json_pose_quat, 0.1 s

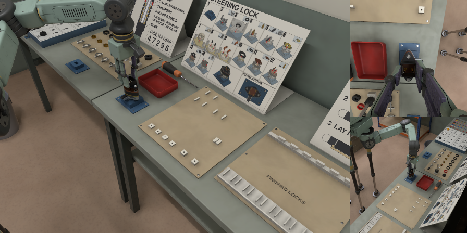R 664 -20 102, 1 0 -100, -100 8 -1, 31. Base. Camera 154 -678 682, 55 49 -68, 66 -75 0
{"arm": {"position": [0.664, -0.020, 0.102], "rotation": [0.004, -0.679, 0.734, -0.004], "gripper": 0.031}, "base": [0.000, 0.000, 0.000]}

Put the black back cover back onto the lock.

{"arm": {"position": [0.664, -0.020, 0.097], "rotation": [0.004, -0.680, 0.733, -0.004], "gripper": 0.022}}
